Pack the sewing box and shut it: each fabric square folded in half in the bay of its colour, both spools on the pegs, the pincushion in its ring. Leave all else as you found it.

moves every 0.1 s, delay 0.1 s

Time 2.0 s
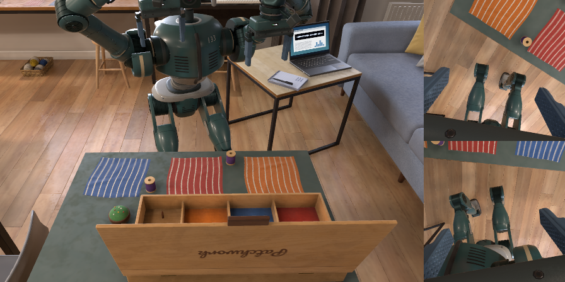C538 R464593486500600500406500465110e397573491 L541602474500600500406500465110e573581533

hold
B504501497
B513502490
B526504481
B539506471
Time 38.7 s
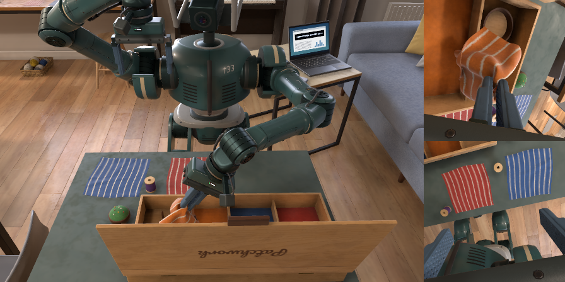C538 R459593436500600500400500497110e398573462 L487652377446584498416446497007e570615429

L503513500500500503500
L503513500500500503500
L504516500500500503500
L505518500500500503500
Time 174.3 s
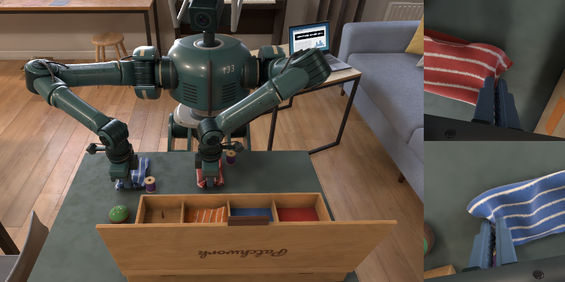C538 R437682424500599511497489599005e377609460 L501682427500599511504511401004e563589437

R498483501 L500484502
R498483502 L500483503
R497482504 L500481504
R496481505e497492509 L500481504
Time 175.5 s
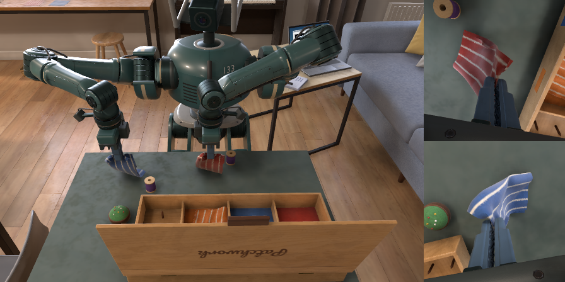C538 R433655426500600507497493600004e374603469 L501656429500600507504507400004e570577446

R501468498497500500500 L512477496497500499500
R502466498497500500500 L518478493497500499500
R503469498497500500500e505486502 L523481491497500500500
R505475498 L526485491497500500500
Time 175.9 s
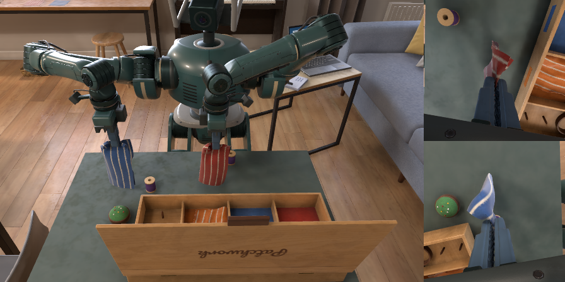C538 R434642426500600502497498600004e375599470 L506646428500600502504502400004e574573451

R510483497499500500500 L527492492
R516489495 L527498493
R524493494 L528501493
R531495494 L528500493e521505509
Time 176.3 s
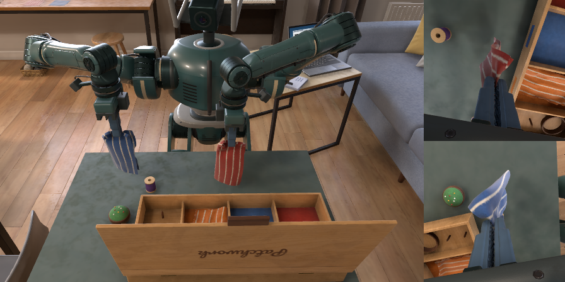C538 R438633424500600500497500600004e378593468 L517642424500600500504500400004e584573455

R534497495 L528499494e520504510
R534498495 L528499494e521505510
R531499496 L528500494
R529500496 L527501494
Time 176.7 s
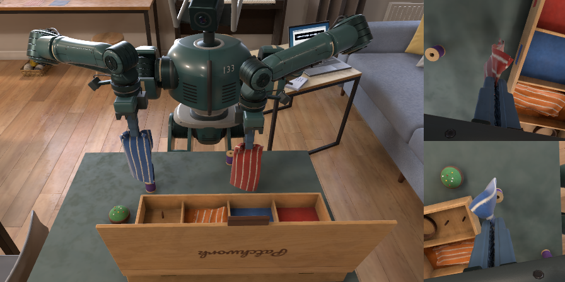C538 R451632422500600501497499600004e387587460 L529641422500600500504500400004e593576459

R526500496e520488489 L525500495
R525501496 L525500495
R524501497 L524500495
R523502497 L522500495
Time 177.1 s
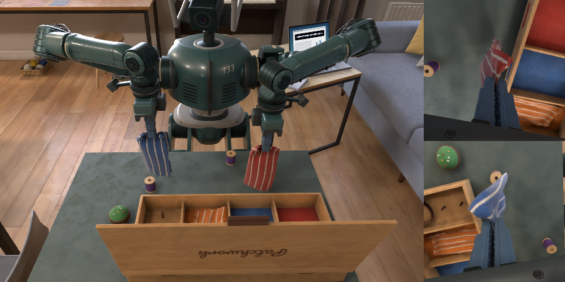C538 R463632421500600501497499600004e396582455 L540642420500600500503500400004e601579462

R521503497 L521501496
R520503497 L520501496
R519503497 L518502497e509504508
R518503498 L517502497e508503508
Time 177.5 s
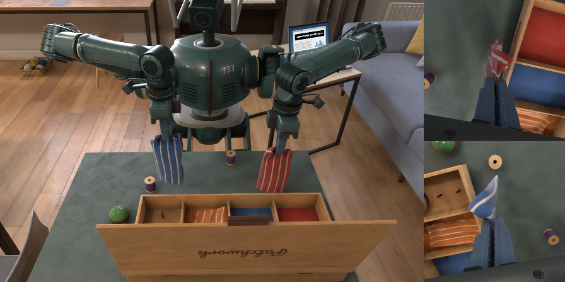C538 R472633419500600501497499600004e404580450 L549642418500600500504500400004e607583465

R517503498 L516502497
R517504498499500500500 L516503497
R516504498 L515503497
R515504498 L515503497
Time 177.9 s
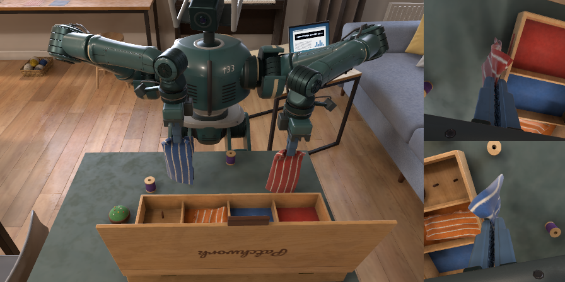C538 R480634419500600500497500600004e410579447 L556643417500600500503500400004e611585468

R515504498 L515503498
R514505498 L513503498
R509503499 L508502498
L503500499
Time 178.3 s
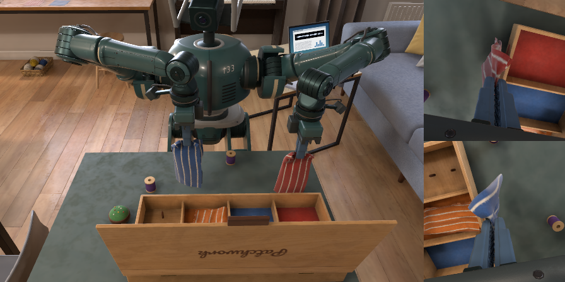C538 R486636418500600500497500600004e416579444 L562644416500600500504500400004e614588470

hold
hold
hold
hold
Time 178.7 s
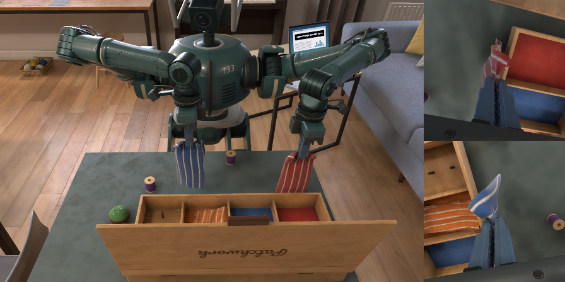C538 R487636418500600500497500600004e416579444 L563644415500600500504500400004e614588470

hold
hold
hold
hold
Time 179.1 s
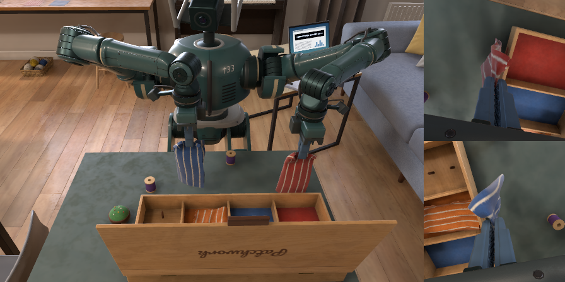C538 R487636418500600500497500600004e416579444 L563644415500600500504500400004e614588470

hold
hold
hold
hold
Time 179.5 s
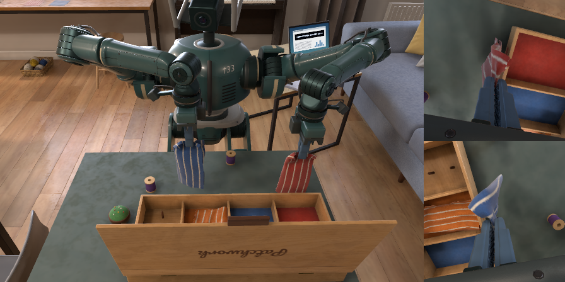C538 R487636418500600500497500600004e416579444 L563644415500600500504500400004e614588470

hold
hold
hold
L500501499
L500502495499500500500
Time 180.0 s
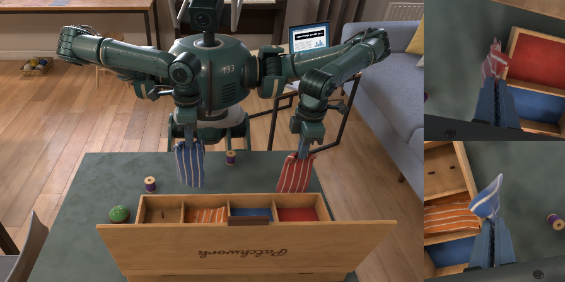C538 R487636418500600500497500600004e416579444 L563644415500600500504500400004e614588470

L501503490498500500500
L501503488
L501503487498500500500
L501504487497500500500
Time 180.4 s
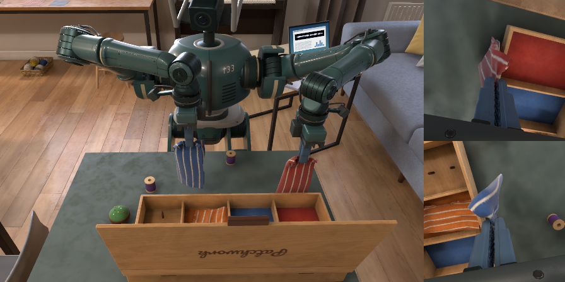C538 R487636418500600500497500600004e416579444 L563645412500600499504499400004e613588469

L501506487497500500500e497499496
L501507486497500500500
L501508484497500500500
L500510484497500500500
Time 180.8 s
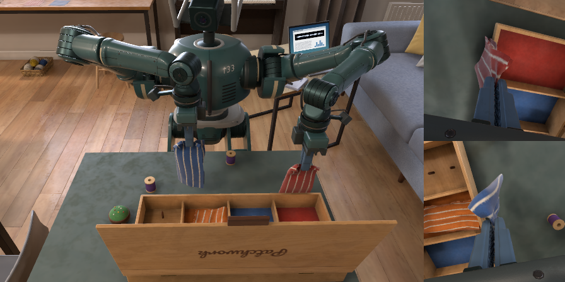C538 R487636418500600500497500600004e416579444 L564648406500600495504495400004e612588467

L500511483497500500500
L500513482496501500500
L500515482496500500500e500513489
L501516482496500500500
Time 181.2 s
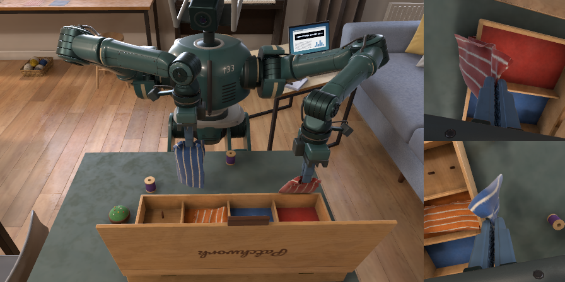C538 R487636418500600500497500600004e416579444 L564652399500600491503491400004e610590463

L501517481496500500500
L501517481495500500500
L501517482495500500500
L501517481495500500500
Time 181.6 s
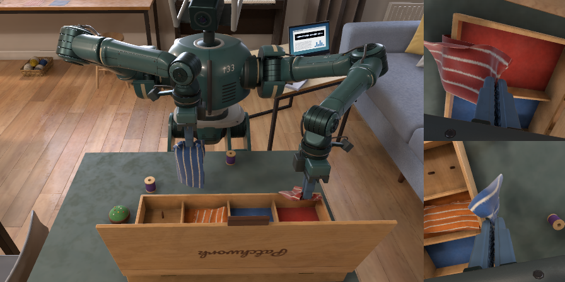C538 R487636418500600500497500600004e416579444 L564659391500599485503485401004e610595458

L500517481495500500500
L500518481495500500500
L500517482495500500500
L501517484495500500500
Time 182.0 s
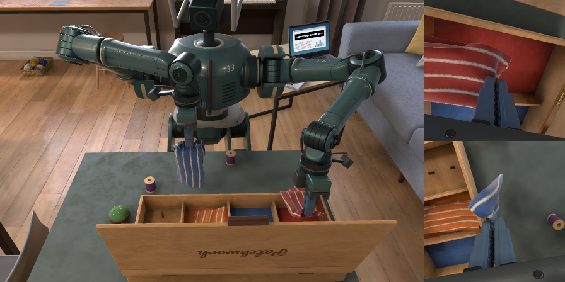C538 R487636418500600500497500600004e416579444 L564667383500598478503478402004e608598454

L500517485496500500500
L500516485496500500500
L500515486496500499500
L501514487496500500500
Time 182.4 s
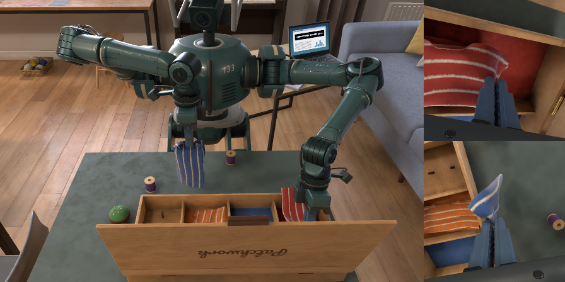C538 R487636418500600500497500600004e416579444 L564674377501596473503473404004e606602451

L501513488497500500500
L500512488498500500500
L500510488498500500500e493503493
L500509489498500500500
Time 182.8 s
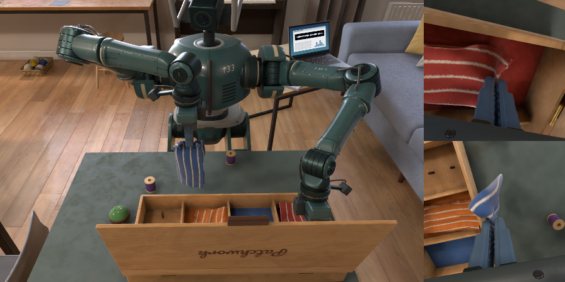C538 R487636418500600500497500600004e416579444 L565680371501595469503469405004e604605448

L500508490497500500500
L501508490
L500508491
L500505494499500500500
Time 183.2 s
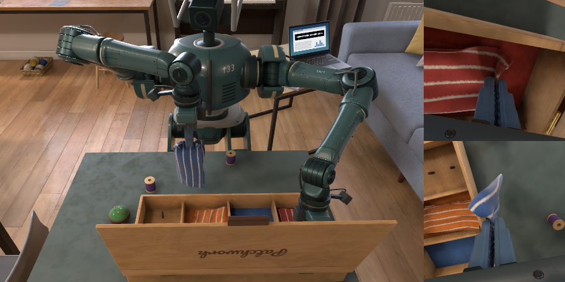C538 R487636418500600500497500600004e416579444 L565683367501594466503466406004e602607446

hold
hold
hold
hold
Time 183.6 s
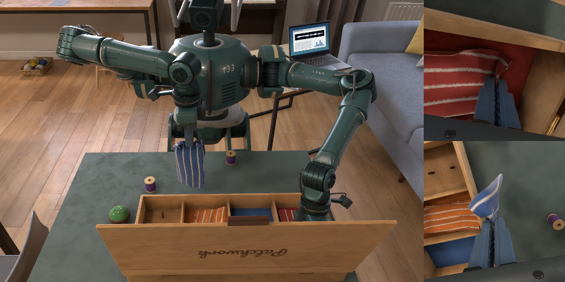C538 R487636418500600500497500600004e416579444 L565685365501594465503465406004e601607445

L500501500501500500514
L500501498503500500507
L500500496505500500512
L500500494504500500500
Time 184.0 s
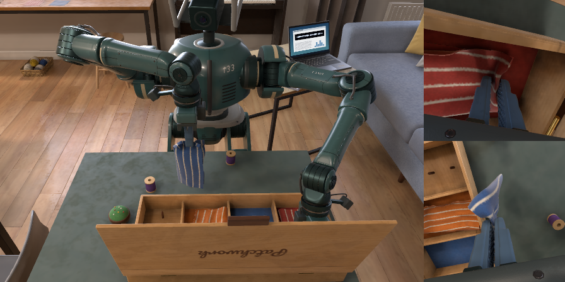C538 R487636418500600500497500600004e416579444 L565685365501595468503468405011e601608444

L500499494502500500521
L500498494
L500497494
L500492496
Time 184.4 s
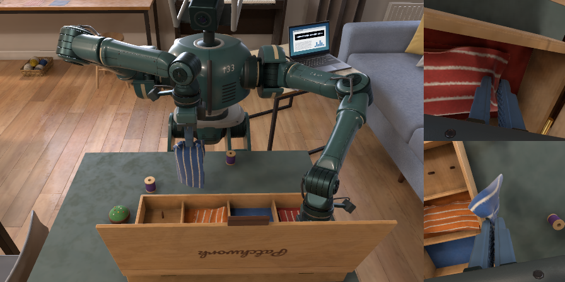C538 R487636418500600500497500600004e416579444 L565684362501596471503471404011e598609442

L500486499
L500482501
L500481502
L501479505
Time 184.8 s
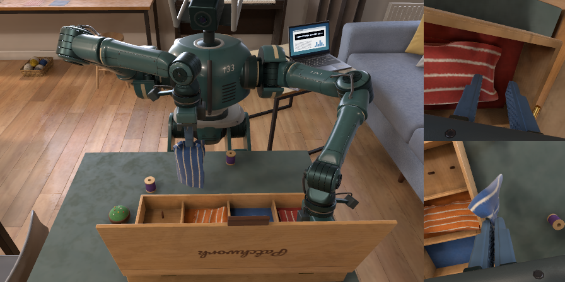C538 R487636418500600500497500600004e416579444 L565678362501596471503471404032e598607442

L501478508501500500503
L503477513502500500500
L504477518504500500500
L506476520504500500500e508486512
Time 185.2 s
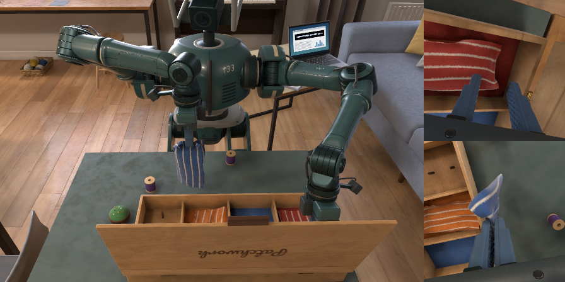C538 R487636418500600500497500600004e416579444 L566669366501596472503472404035e600603446

L507476519504500500503e508486513
L507478518504500500500
L507480517504500500500
L507483515503500500500
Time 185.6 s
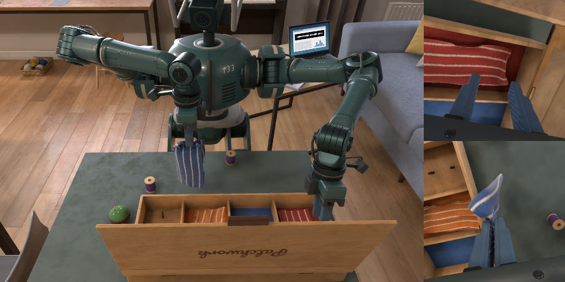C538 R487636418500600500497500600004e416579444 L569659374501598478503478403038e604598451

L506485513503500500503
L506486511503500500500
L505488509
L503494506501500500500
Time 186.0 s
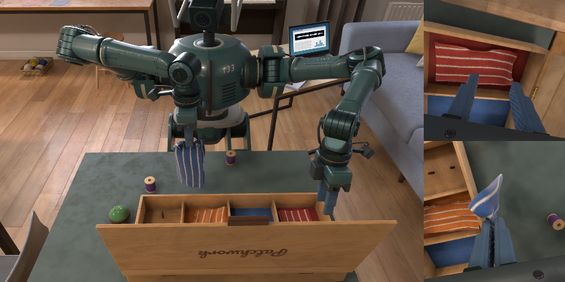C538 R487636418500600500497500600004e416579444 L571653380501598482503482402041e607595455

hold
hold
hold
R503500499 L503498502501503499505
R507501499 L505497504503507499500
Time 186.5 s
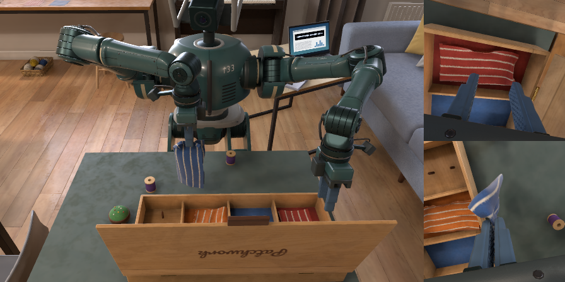C538 R487636418500600500497500600004e416579444 L572652381501598482503482402041e608595456

R509501500e510497499 L507496504503509499500
R510501500e510496499 L507497505503509498503
R510500499500500500500 L507496505502510498500
R510501499 L507496506503510498503
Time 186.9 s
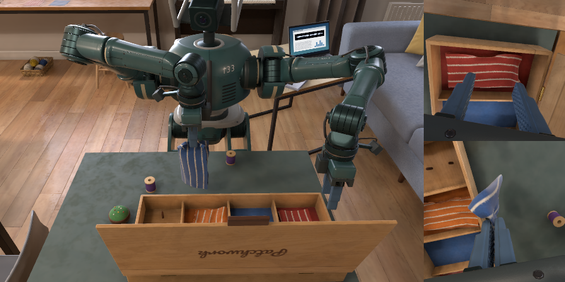C538 R490637418500600500497500600004e419578443 L574650383501599486492486401049e608595457

R511501499 L508496506503511497500
R512501499 L508495506503512497504
R513502499 L508495507502513497500
R514502499 L509495507502514498505
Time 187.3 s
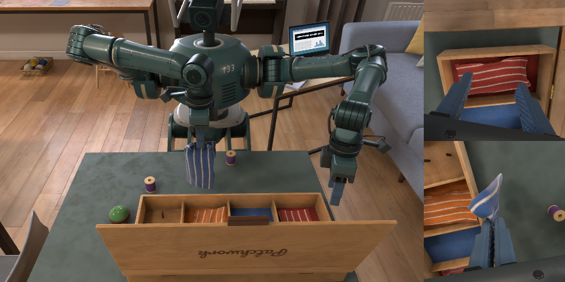C538 R495637417500600500497500600004e424578442 L577648385503599490475491404056e610595458

R515502498 L510495507503515497500
R515502498 L509495508503515497505
R515502498 L509495508502516497500e503497507
R516502498 L509495509502517498505
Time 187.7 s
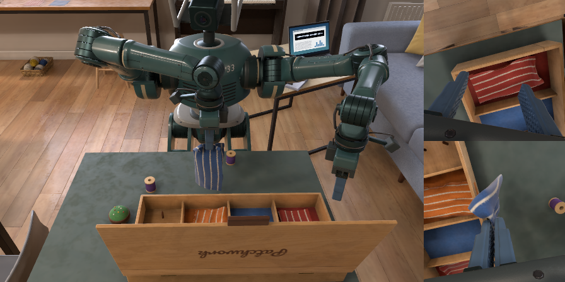C538 R501638417500600500497500600004e430578440 L581646388505600493455495411066e611595460

R517502499 L508495509502517498500
R518503498 L508496508502517498505
R518503499 L508496508501517498500
R517503499e517499499 L507496508501518498505
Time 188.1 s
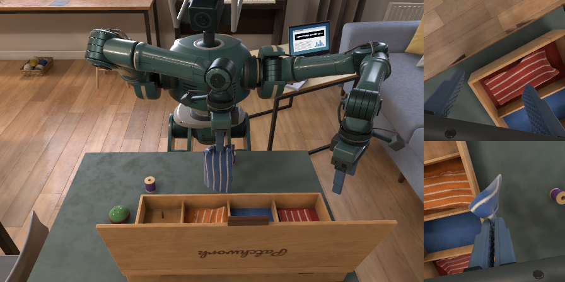C538 R508639416500600500497500600004e437579439 L585644392506600494434499425076e613595463

R517503499 L506496509501518498500
R517503498 L506496508500517499504
R517503498 L506497508499517499500
R515503498 L505497507499516499504
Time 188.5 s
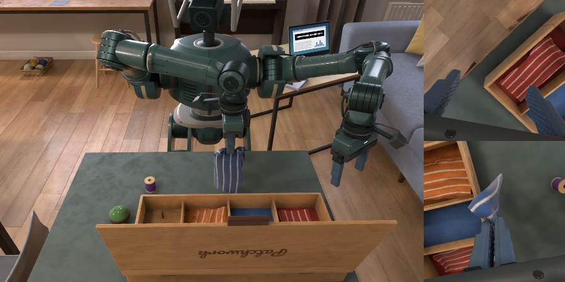C538 R515640416500600500497500600004e444580438 L588643395507600493417501444085e616596467

R514503499 L504497507499515499500
R513503499 L504498506498514500504
R513503499 L503498506498513500500
R512503499 L503499506498513500503
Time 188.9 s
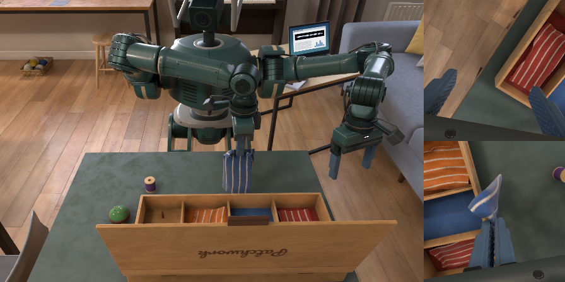C538 R521641415500600500497500600004e450582437 L590642398505599489406501465093e620598471

R511503498 L502499505498512500500
R511502498 L502499505498511500500
R510502499 L502498504499510500500
R509502499 L502498504499509500505e503500507
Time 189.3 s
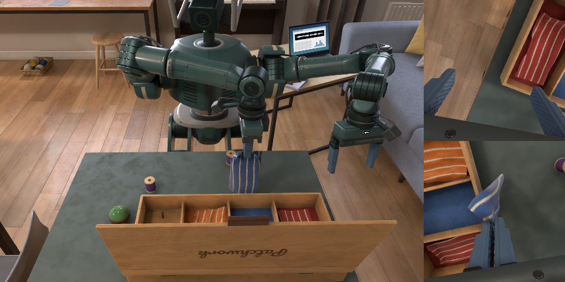C538 R526643414500600500497500600004e455583437 L591641401503599485402500482096e622601475

R509502499 L501499504498509500500
R508502499 L500499504498509500500
hold
hold
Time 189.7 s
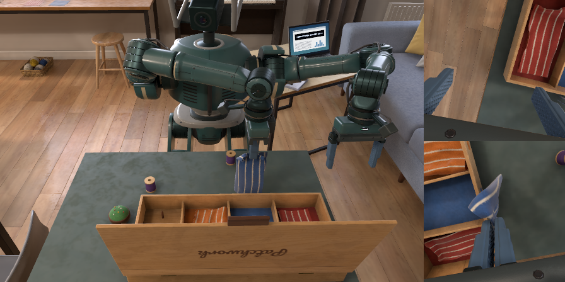C538 R530643414500600500497500600004e459585437 L591640402501598483400500495101e624601477

R500500500
hold
hold
hold
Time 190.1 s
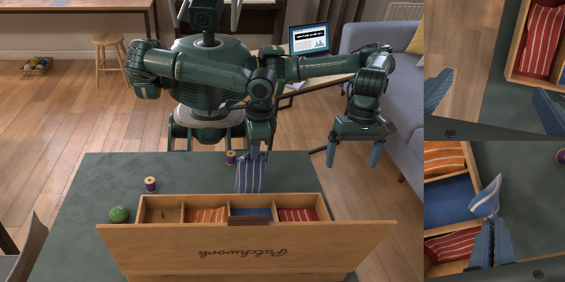C538 R530644414500600500497500600004e459585437 L591640402501598483400500497101e624601478

hold
hold
R500502495499500500500
R500503490
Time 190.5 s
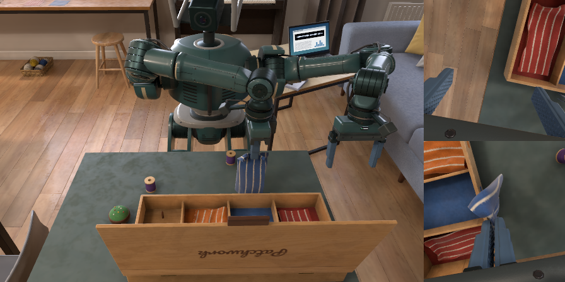C538 R530644414500600500497500600004e459585437 L591640402501598483400500496101e624601478

R501505487498500500500
R501505486
R501506487498500500500
R501506486497500500500
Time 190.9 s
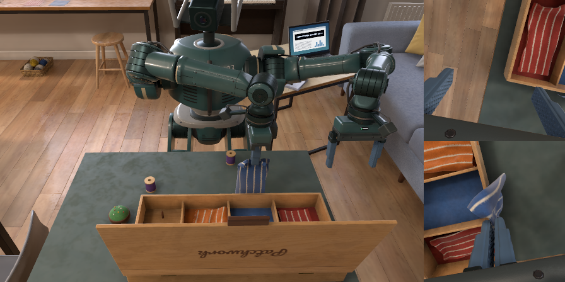C538 R531645409500600498497502600004e460587437 L591640402501598483400500496101e624601478

R501508485497500500500
R500508485497500500500
R500510484497500499500
R501511483496500499500
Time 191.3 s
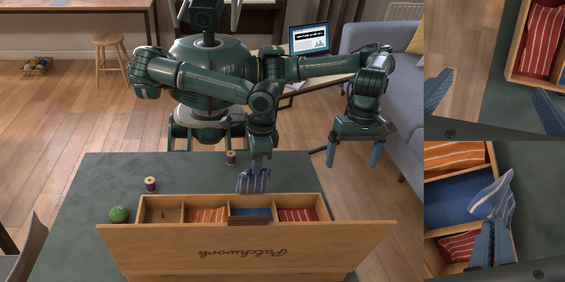C538 R531648403500600495497505600004e462589436 L591640402501598483400500496101e624601478

R500514483496500499500
R501515483496500500500
R501515482496500499500
R501517481496500499500
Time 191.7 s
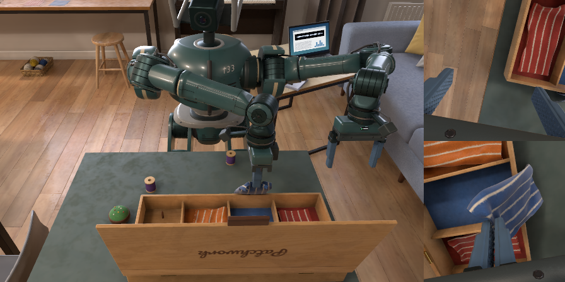C538 R531654396501599489497511599004e463593434 L591640402501598483400500496101e624601478

R500517480495500499500
R500517481495500499500e504508498
R500517481495500499500e504508498
R501518482495500498500e503509497
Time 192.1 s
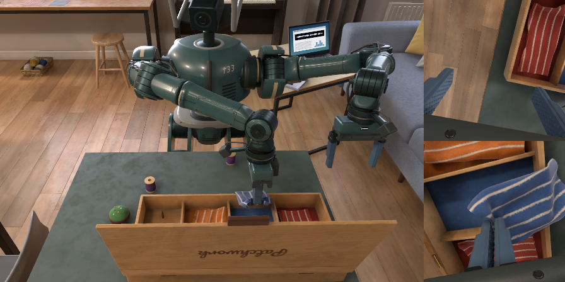C538 R531661388502599483497517599004e465597433 L591640402501598483400500496101e624602478

R501518482495500498500
R500516482495500498500
R500516483496500499500
R500516483496500499500
